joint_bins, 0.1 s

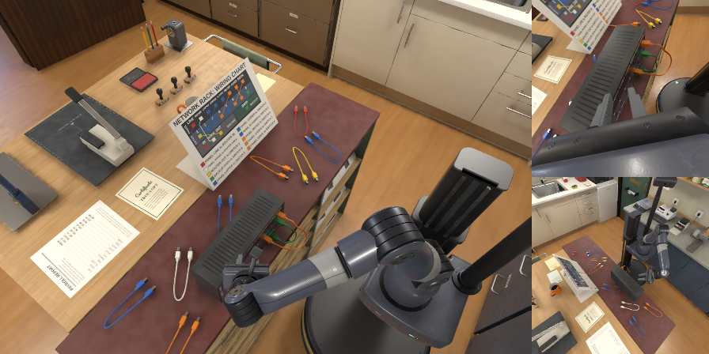R joints 38 39 70 135 -90 116, 331 -407 1066, -61 -43 -67, -57 82 0, 30. Torso joints 494. Base. Camera 627 -152 2005, -48 -32 -82, -56 83 0

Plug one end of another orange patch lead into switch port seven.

128 128 128 128 128 128 69 128 151 125 128
